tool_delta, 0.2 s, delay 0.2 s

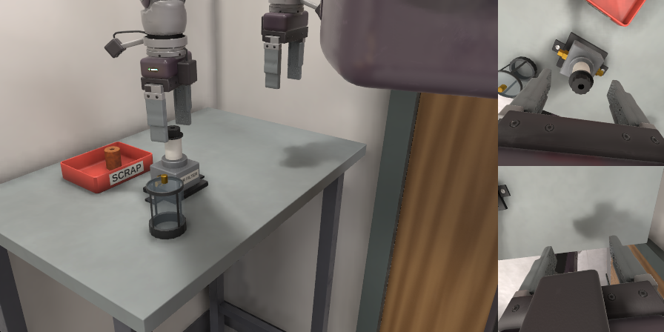R 71 211 883, 0 100 0, 53 0 85, 80. L -131 265 744, 1 100 -1, 30 0 95, 82. Base. Camera 389, 0 42 91, 100 -1 0

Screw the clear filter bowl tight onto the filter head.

R500500500 L499500494501501491500 B500500500
